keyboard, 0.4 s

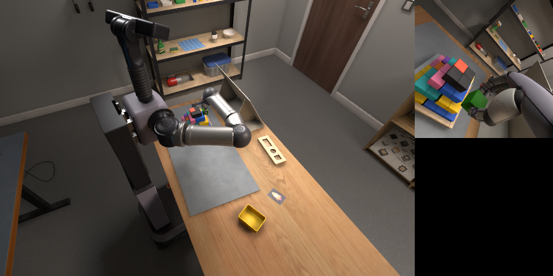R -23 812 907, 1 100 -1, -19 1 98, 24, tips 13 21 104, 20 57 105, 6 57 105, -8 36 47. Base. Camera 1820, -1 76 65, 100 1 0

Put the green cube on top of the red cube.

> a40 r4 w31 q7 x15
